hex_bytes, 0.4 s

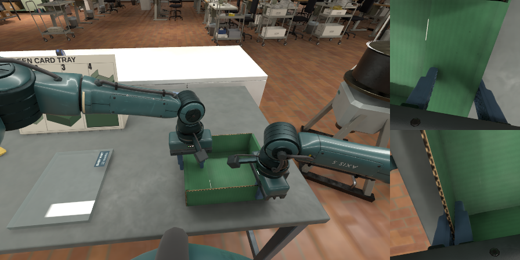R 178 455 250, 3 100 1, -10 -1 99, 3. L -10 429 331, 2 100 0, -100 2 -9, 50. Base. Head -6 41. Camera 495, 0 66 75, 100 0 0

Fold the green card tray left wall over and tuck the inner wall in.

800800800800800800FFF80286A91F7CE7F67FBB78800800800800800
